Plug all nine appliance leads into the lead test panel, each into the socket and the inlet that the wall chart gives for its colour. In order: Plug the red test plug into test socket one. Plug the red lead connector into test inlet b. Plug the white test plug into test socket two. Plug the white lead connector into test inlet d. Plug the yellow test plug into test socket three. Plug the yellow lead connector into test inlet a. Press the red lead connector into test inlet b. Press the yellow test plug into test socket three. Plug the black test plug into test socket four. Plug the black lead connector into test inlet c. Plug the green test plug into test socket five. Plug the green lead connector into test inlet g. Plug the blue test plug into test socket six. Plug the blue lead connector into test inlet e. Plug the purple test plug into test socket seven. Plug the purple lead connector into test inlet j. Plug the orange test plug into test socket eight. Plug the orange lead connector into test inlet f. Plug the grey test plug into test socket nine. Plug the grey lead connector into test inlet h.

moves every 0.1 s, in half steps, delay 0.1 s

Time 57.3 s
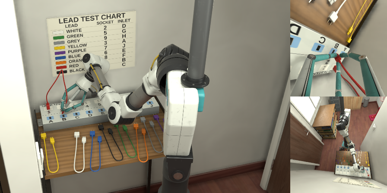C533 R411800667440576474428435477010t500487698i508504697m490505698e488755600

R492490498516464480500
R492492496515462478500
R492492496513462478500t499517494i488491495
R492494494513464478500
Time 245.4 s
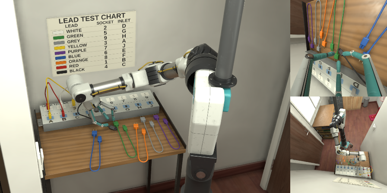C533 R469807653552582525415549517032t500478700i519511700m481511700e525731644

R511528470513512474500e427484460
R508514482
hold
hold
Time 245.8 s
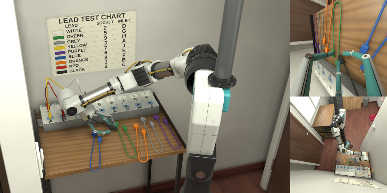C533 R472811649566571527425560527032t500478700i519511700m481511700e511727637

hold
hold
hold
R502500512506502496500t500499500i501501500m499501500
R501506526512504492500
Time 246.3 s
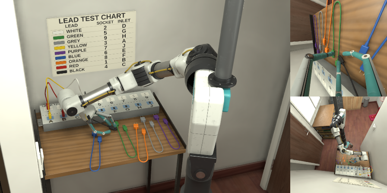C533 R472811649565571527424560527032t500478700i519511700m481511700e511727637

R501520538514504490500
R503532540512504492500
R507532530508502496500
R506522520
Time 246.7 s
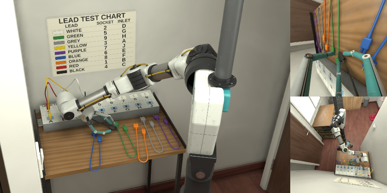C533 R472815655570565529429562533034t500477700i520512700m480512700e507728632

R504510508
hold
Ri502502501
R504500498i502503501
Ri503504501
